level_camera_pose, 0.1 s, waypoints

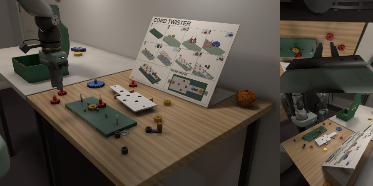R -297 311 844, 0 100 -1, -72 0 69, 26. Camera 383, -1 38 93, 100 2 0
R426578461500600499428500569026

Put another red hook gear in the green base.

R422578463500600500427500568026
